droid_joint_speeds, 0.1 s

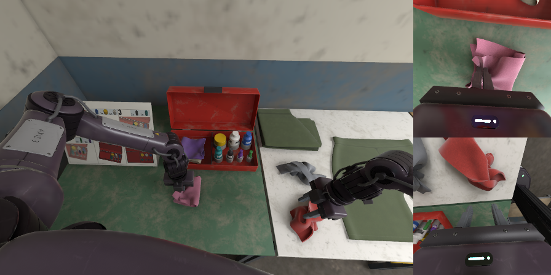R joints 83 61 -109 105 -59 3 27, 407 -237 133, -7 24 -97, -96 -26 0, 44. L joints 74 43 -120 97 -50 -17 -24, 390 214 17, 0 0 -100, 26 -97 0, 2. Torso joints 853. Base. Head 17 52. Camera 127 22 758, 59 18 -79, 30 -96 0

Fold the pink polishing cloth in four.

[0.00, 0.01, 0.00, 0.02, 0.00, -0.01, 0.00, 0.60, 0.12, 0.08, 0.05, 0.19, -0.15, -0.01, 0.09, 0.97, 0.001, 0.000, 0.000, 0.00, 0.00, 0.00]
